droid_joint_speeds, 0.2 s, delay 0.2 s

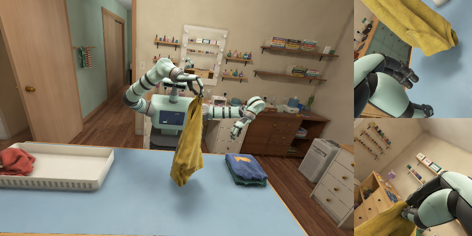R joints 125 37 -44 61 104 -69 29, 603 71 1343, 39 48 -79, 49 62 61, 0, tips 14 36 103, 18 47 106, 4 43 104. L joints 78 96 -33 96 152 -99 6, 491 339 1102, 0 0 -100, -59 81 -1, 39, tips 13 -14 105, 18 -66 105, 3 -65 105. Torso joints 159. Base. Camera 1231 -78 1514, -91 10 -41, 6 99 11

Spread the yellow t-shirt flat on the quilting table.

[-0.03, 0.02, -0.03, 0.04, -0.01, 0.04, 0.01, 1.00, 0.000, 0.000, 0.000, 0.000, 0.000, 0.000, 0.000, 0.000, 0.000, -0.48, -0.54, 0.95, -0.01, -0.16, -0.70, 0.58, 0.51, 0.000, 0.000, 0.000, 0.000, 0.000, 0.000, 0.000, 0.000, 0.000, 0.010, 0.000, 0.000, 0.00]
